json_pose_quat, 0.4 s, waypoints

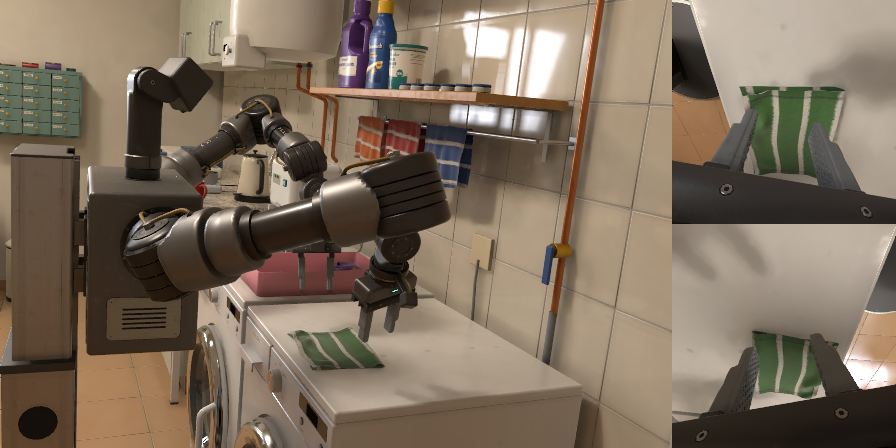R 465 -180 965, 8 33 -94, -95 -25 -17, 50. L 448 124 964, 2 -17 -98, 97 -26 6, 50. Base. Camera -50 -1242 1375, 36 92 -18, 93 -35 8
{"right": {"position": [0.465, -0.180, 0.965], "rotation": [0.160, -0.786, 0.593, 0.069], "gripper": 0.050}, "left": {"position": [0.448, 0.124, 0.964], "rotation": [0.074, 0.791, 0.606, -0.047], "gripper": 0.050}, "base": [0.000, 0.000, 0.000]}

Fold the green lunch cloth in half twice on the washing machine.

{"right": {"position": [0.465, -0.179, 0.965], "rotation": [0.161, -0.789, 0.589, 0.066]}, "left": {"position": [0.473, 0.124, 0.973], "rotation": [0.081, 0.837, 0.540, -0.036]}}
